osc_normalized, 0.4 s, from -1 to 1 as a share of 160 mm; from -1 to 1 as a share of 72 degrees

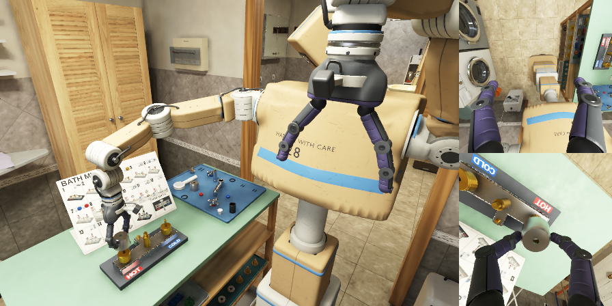R 439 -479 153, -1 0 -100, 87 49 -1, 45, tips 0 -31 146, 0 31 147. L 387 120 594, 1 0 -100, 0 -100 0, 126, tips 0 75 146, 0 -74 147. Base. Camera 736 208 759, -72 -56 -40, -62 79 1

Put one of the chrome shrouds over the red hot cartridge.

[-0.009, -0.012, -0.051, 0.000, 0.000, 0.000, 0.51, 0.000, 0.000, 0.000, 0.000, 0.000, 0.000, 0.000, 0.000, 0.000, 0.000, 0.000, 0.000, -1.00, 0.000, 0.000, 0.000, 0.000, 0.000, 0.000, 0.000, 0.000, 0.000]
